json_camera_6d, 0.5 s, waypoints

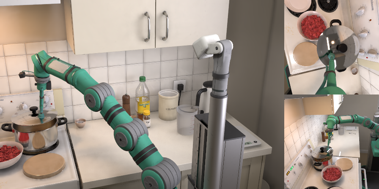R -508 110 1767, -15 86 49, -29 -52 80, 0. Camera 952, 0 -93 -37
{"arm": {"position": [-0.508, 0.110, 1.767], "rotation": [-0.944, 0.020, -0.330, -0.293, -0.517, 0.804], "gripper": 0.000}}

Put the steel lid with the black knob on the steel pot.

{"arm": {"position": [-0.514, 0.119, 1.776], "rotation": [-0.943, 0.015, -0.331, -0.289, -0.524, 0.801], "gripper": 0.000}}
